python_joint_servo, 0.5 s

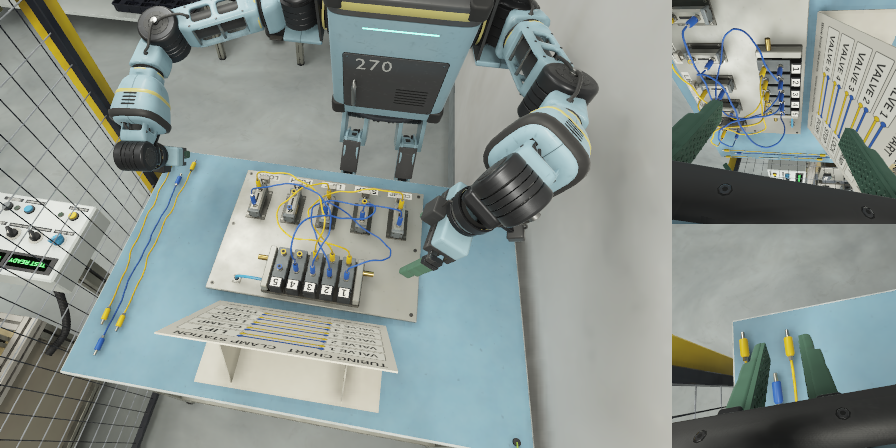R joints 86 73 -91 78 91 -111 4, 299 -567 95, -69 -2 -72, -3 100 0, 28. L joints 116 10 -81 40 109 -96 -70, 619 74 344, -9 -37 -93, 97 -25 1, 110. Torso joints 475. Base. Camera 943 -26 911, -51 -7 -86, -15 99 1
right.servo_j([1.506, 1.269, -1.594, 1.360, 1.591, -1.943, 0.073])
right.gripper.move(0.028)
left.servo_j([2.030, 0.172, -1.418, 0.706, 1.906, -1.673, -1.224])
left.gripper.move(0.110)
torso.move(0.475)
base.move(0.000, 0.000, 0.000)

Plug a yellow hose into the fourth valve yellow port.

right.servo_j([1.447, 1.246, -1.608, 1.295, 1.596, -1.901, 0.054])
left.servo_j([2.029, 0.171, -1.418, 0.705, 1.906, -1.673, -1.224])
